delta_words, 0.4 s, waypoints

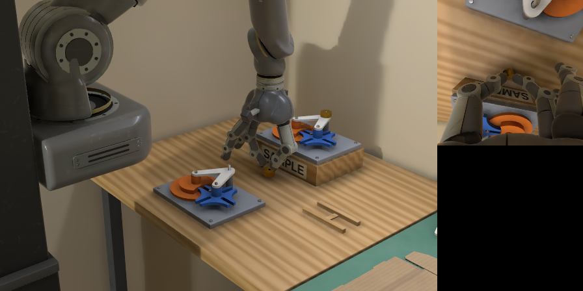R 108 633 1346, 0 100 1, -78 0 62, 8, tips 0 -18 174, 30 97 175, 0 14 176, -30 108 170. Base. Camera 674, 0 41 91, 100 1 0

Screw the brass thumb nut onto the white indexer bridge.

R right 0 tipaway 0 open 13t500494502i500525485m500507502r500516487 B500500500
